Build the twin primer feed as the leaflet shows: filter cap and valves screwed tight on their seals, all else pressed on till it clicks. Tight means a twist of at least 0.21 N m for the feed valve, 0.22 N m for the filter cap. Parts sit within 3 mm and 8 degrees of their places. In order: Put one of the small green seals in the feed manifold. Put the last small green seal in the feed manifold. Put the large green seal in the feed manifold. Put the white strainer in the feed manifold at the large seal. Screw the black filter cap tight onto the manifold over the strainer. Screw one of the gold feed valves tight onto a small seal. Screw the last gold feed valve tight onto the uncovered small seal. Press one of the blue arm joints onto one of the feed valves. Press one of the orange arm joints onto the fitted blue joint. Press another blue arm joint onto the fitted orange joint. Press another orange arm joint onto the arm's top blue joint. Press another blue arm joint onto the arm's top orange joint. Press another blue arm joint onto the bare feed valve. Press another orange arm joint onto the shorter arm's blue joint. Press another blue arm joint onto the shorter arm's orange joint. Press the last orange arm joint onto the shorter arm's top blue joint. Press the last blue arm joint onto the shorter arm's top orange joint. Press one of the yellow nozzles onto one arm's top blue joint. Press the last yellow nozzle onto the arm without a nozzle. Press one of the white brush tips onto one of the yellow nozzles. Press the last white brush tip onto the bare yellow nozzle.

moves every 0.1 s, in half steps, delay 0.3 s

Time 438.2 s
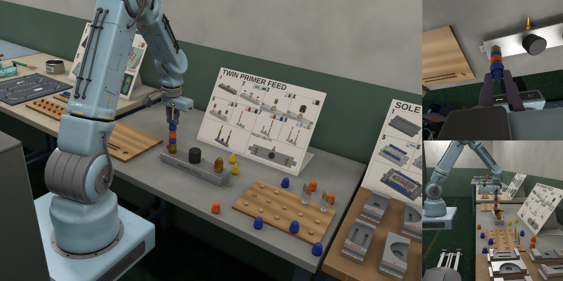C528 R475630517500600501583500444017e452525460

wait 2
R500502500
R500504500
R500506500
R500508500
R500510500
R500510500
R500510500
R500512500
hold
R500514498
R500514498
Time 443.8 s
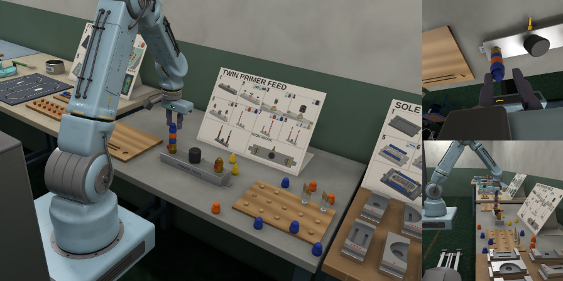C528 R474632517500600500583500444032e453525461

R498490500
R500478500
R503466494
R510462483
R521476462
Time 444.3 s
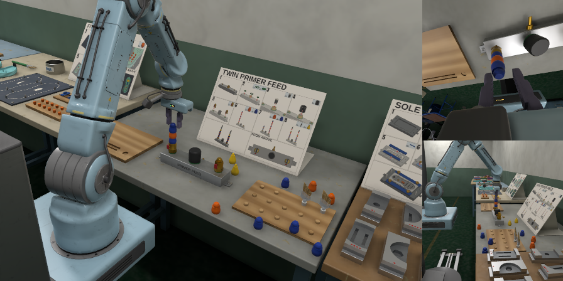C528 R474630517500600500583500444032e452524459

R533496443
R538508431
R539512425
R539514423
R539512425
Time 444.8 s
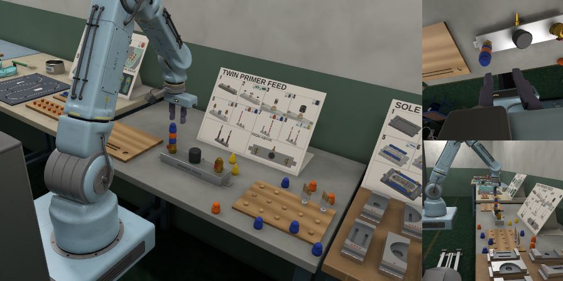C528 R480625507500600501583501444032e453520450

R539512425
R541514427
R541514425
R541514425
R541512427
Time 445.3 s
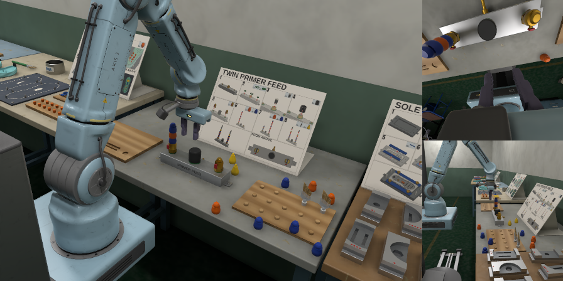C528 R489628489500600501583501444032e456518443

R541514425
R541514425
R541514425
R541518427
R536528435
